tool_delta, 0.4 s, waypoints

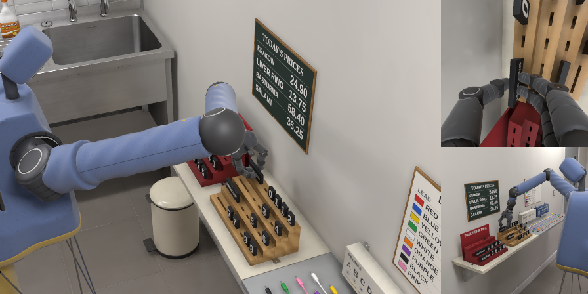R 131 1300 1708, 38 91 16, -84 42 -36, 13, tips 0 -19 177, 15 17 179, -15 16 179. Base. Camera 1449, 0 58 82, 100 -1 0

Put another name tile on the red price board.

R501496492500500500487t500516492i500487495m500488494 B500500500
